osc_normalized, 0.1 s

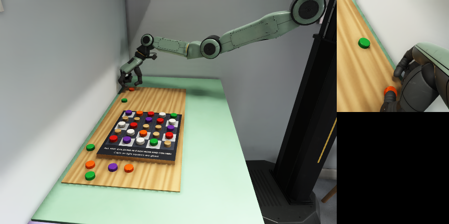R 829 -213 33, -1 1 -100, 91 42 0, 21, tips 23 29 129, 23 85 131, 8 52 89, -13 49 79. Base. Camera 673 979 527, -4 -87 -48, -100 4 1

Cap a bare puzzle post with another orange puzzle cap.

[0.002, -0.026, -0.010, 0.000, 0.000, 0.000, 0.63, 0.000, 0.000, 0.000, 0.000, 0.000, 0.000, 0.000, 0.000, 0.000, 0.000, 0.000, 0.000, 0.000, 0.000, 0.000]
